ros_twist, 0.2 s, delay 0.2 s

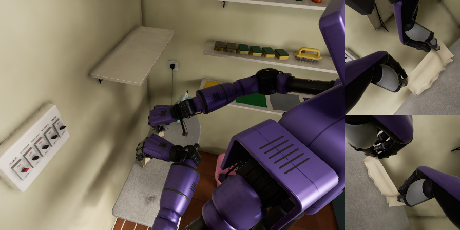R 789 304 1034, 34 -15 -93, 56 83 7, 0, tips 26 69 218, 38 91 221, 7 90 219, -22 88 213, -49 92 192. L 642 459 1035, 38 33 -87, -80 -36 -48, 0, tips 27 -74 215, 37 -98 219, 7 -93 218, -22 -92 212, -48 -96 191. Camera -97 732 2089, 63 -37 -69, -50 -87 2

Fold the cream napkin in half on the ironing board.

right_twist: {linear: {x: -0.052, y: -0.046, z: -0.070}, angular: {x: 0.01, y: -0.03, z: 0.01}}
right_gripper: {position: 0.000}
right_thumb: {thumb_x: 0.000, thumb_y: 0.000, thumb_z: 0.000}
right_index: {index_x: 0.000, index_y: 0.000, index_z: 0.000}
right_middle: {middle_x: 0.000, middle_y: 0.000, middle_z: 0.000}
right_ring: {ring_x: 0.000, ring_y: 0.000, ring_z: 0.000}
right_little: {little_x: 0.000, little_y: 0.000, little_z: 0.000}
left_twist: {linear: {x: -0.049, y: -0.048, z: -0.073}, angular: {x: 0.02, y: -0.05, z: 0.00}}
left_gripper: {position: 0.000}
left_thumb: {thumb_x: 0.000, thumb_y: 0.000, thumb_z: 0.000}
left_index: {index_x: 0.000, index_y: 0.000, index_z: 0.000}
left_middle: {middle_x: 0.000, middle_y: 0.000, middle_z: 0.000}
left_ring: {ring_x: 0.000, ring_y: 0.000, ring_z: 0.000}
left_little: {little_x: 0.000, little_y: 0.000, little_z: 0.000}
